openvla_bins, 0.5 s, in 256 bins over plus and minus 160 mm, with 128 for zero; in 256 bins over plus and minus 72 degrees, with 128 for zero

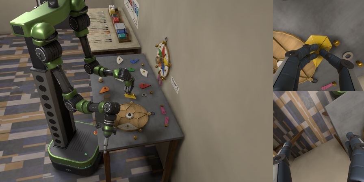R -167 312 1389, -4 76 64, 23 -62 75, 126, tips 0 -75 146, 12 74 147, -12 74 147. L -60 11 1874, -4 76 65, 61 -50 62, 1, tips 0 10 144, 12 -8 146, -12 -8 146. Base. Camera 2110, 4 -77 -64

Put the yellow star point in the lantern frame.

128 128 128 128 128 128 255 128 128 128 128 128 128 128 128 128 144 190 57 127 143 141 0 128 128 128 128 128 128 128 128 128 128 128 128
